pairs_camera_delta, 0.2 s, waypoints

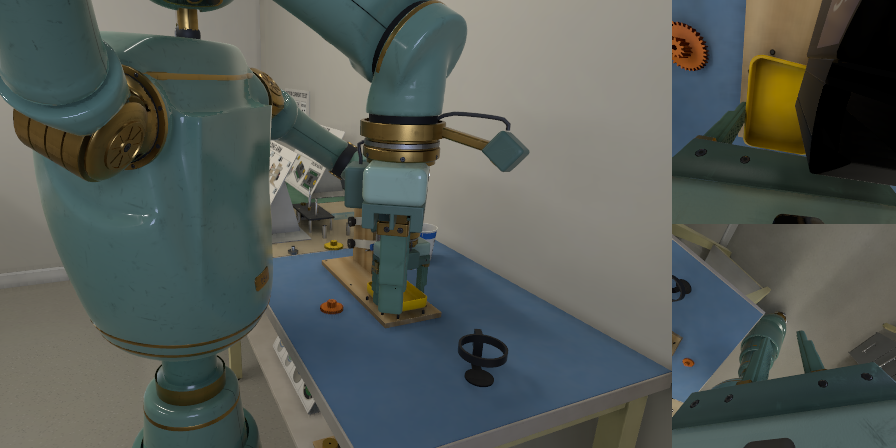R 53 59 436, -2 95 30, -21 29 -93, 36. L 135 152 1020, -2 95 31, 93 -10 36, 93. Base. Camera 486, 2 -95 -30

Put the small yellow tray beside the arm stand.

R: position x=+0 y=+0 z=+0 | L: position x=+0 y=+6 z=+2 grip=-8 | base forward=+0 left=+0 turn_left=+0.0
